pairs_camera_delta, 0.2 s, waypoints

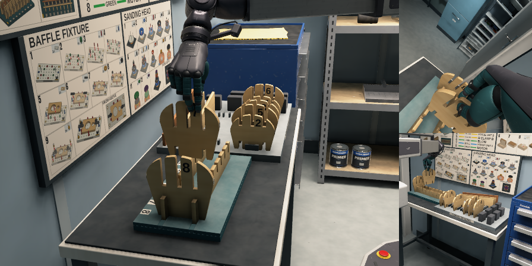R -7 -62 932, 2 93 37, -25 36 -90, 4, tips 15 40 121, 22 60 122, 5 58 122, -8 29 64, -17 31 57. Base. Camera 518, -4 -93 -36

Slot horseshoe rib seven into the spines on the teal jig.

position x=-6 y=+15 z=-30 rotation rx=-0.6 ry=-0.6 rz=+0.1 grip=-4 thumb thumb_x=+0 thumb_y=+15 thumb_z=-7 index index_x=-1 index_y=-8 index_z=-2 middle middle_x=+0 middle_y=-11 middle_z=-6 ring ring_x=+0 ring_y=+0 ring_z=-1 little little_x=+0 little_y=+0 little_z=+1 | base forward=+0 left=+0 turn_left=+0.0
